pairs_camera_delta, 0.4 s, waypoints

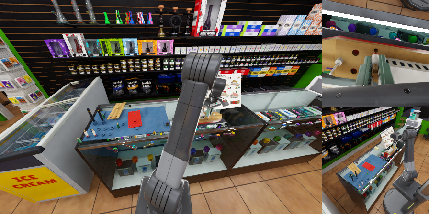R 340 52 762, 0 81 59, -91 24 -33, 13. Head 4 36. Camera 579, 0 -81 -59

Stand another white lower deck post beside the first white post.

position x=+0 y=+8 z=+1 rotation rx=-0.3 ry=+0.2 rz=+0.3 grip=-6 | head pan=+0.1 tilt=+0.0
